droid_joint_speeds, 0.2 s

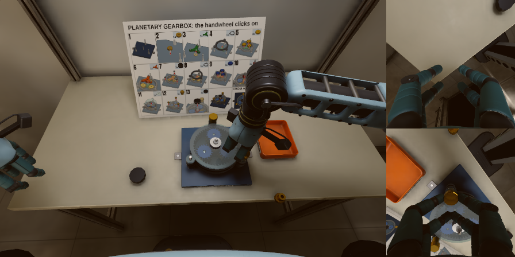R joints 78 48 -83 127 -97 93 120, 360 -130 94, 0 0 -100, -75 67 0, 20, tips 18 -17 131, 19 19 131, -19 6 127, -19 -4 127. L joints 116 109 -109 139 -91 100 -99, 289 370 134, 0 0 -100, -65 -76 0, 28, tips 19 22 131, 19 -23 131, -19 -22 131, -19 21 131. Torso joints 700. Base. Head -1 56. Camera 124 -1 538, 56 -1 -83, -2 -100 0

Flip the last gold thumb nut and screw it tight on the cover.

[-0.07, 0.13, 0.08, 0.03, -0.04, 0.01, 1.93, 0.96, 0.000, 0.000, 0.000, 0.000, 0.000, 0.000, 0.000, 0.000, 0.000, 0.000, 0.000, 0.000, 0.00, 0.00, 0.00, 0.00, 0.00, 0.00, 0.00, 0.75, 0.000, 0.000, 0.000, 0.000, 0.000, 0.000, 0.000, 0.000, 0.000, 0.000, 0.000, 0.000, 0.000, 0.000, 0.000, 0.00, 0.00, 0.00]
